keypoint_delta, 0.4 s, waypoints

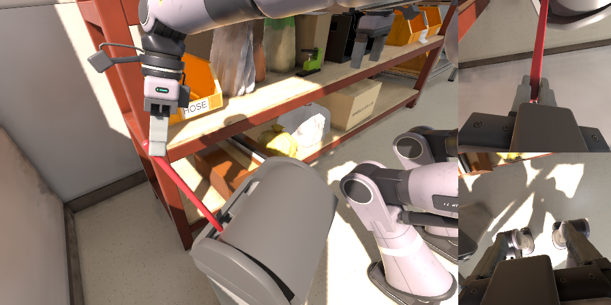R 413 213 723, 0 100 0, 83 0 56, 94. L -147 222 327, -24 93 -27, 31 -19 -93, 17. Camera 713, -4 60 80, 100 7 0

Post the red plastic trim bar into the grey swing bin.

R500500500 L561636492495503514505497483
